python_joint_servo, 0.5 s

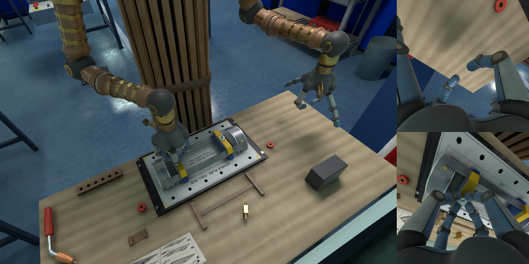R joints -70 -21 30 114 10 -95 -47, 371 -88 111, 1 0 -100, 0 100 0, 19, tips 0 -19 179, 18 0 178, 1 20 180, -21 0 179. L joints -31 -33 56 116 27 -96 85, 299 525 153, 0 0 -100, 20 -98 0, 31, tips 0 26 162, 146 0 157, 0 -25 163, -145 0 158. Torso joints 694. Base. Camera 885 -69 813, -65 11 -75, 23 97 -6
right.servo_j([-1.220, -0.363, 0.525, 1.995, 0.176, -1.665, -0.824])
right.gripper.move(0.019)
right.move_thumb(0.000, -0.019, 0.179)
right.move_index(0.018, 0.000, 0.178)
right.move_middle(0.001, 0.020, 0.180)
right.move_ring(-0.021, 0.000, 0.179)
left.servo_j([-0.539, -0.570, 0.971, 2.027, 0.463, -1.671, 1.476])
left.gripper.move(0.031)
left.move_thumb(0.000, 0.026, 0.162)
left.move_index(0.146, 0.000, 0.157)
left.move_middle(0.000, -0.025, 0.163)
left.move_ring(-0.145, 0.000, 0.158)
torso.move(0.694)
base.move(0.000, 0.000, 0.000)

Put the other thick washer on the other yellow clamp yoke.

right.servo_j([-1.219, -0.363, 0.525, 2.006, 0.177, -1.674, -0.824])
right.gripper.move(0.004)
right.move_thumb(-0.001, -0.011, 0.175)
right.move_index(0.012, 0.000, 0.175)
right.move_middle(0.000, 0.008, 0.174)
right.move_ring(-0.009, 0.000, 0.174)
left.servo_j([-0.539, -0.570, 0.970, 2.028, 0.464, -1.671, 1.476])
left.gripper.move(0.032)
left.move_index(0.146, 0.000, 0.158)
left.move_middle(0.000, -0.026, 0.162)
left.move_ring(-0.146, 0.000, 0.158)
base.move(0.000, 0.000, -0.001)
